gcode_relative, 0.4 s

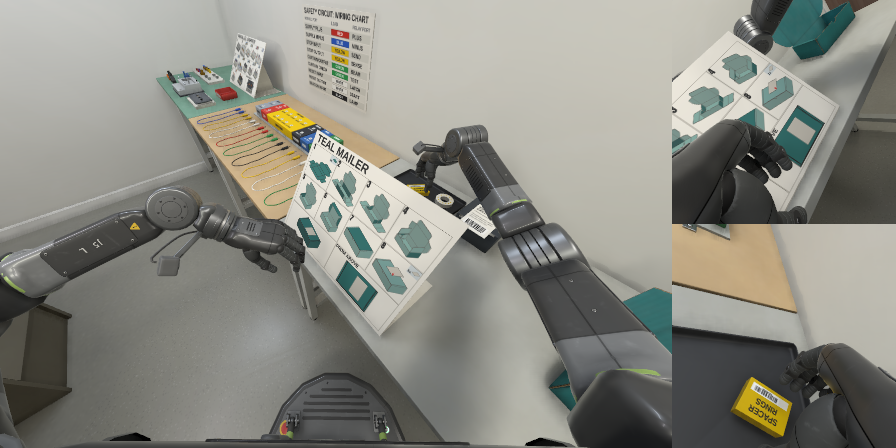R 705 -286 918, -1 0 -100, 100 5 -1, 63, tips 15 8 124, 21 86 126, 4 86 125, -12 87 121, -27 88 109. L 342 114 966, 0 -26 -96, 0 96 -26, 38, tips 15 -20 124, 21 -73 125, 4 -73 125, -12 -73 121, -28 -75 109. Base. Camera 93 1 1384, 67 1 -75, 1 -100 0

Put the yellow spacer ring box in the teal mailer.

T1 G91 G1 X11.1 Y3.1 Z-32.4 A0.0 B0.1 C0.2 S63.5
T2 G91 G1 X-0.3 Y0.5 Z0.1
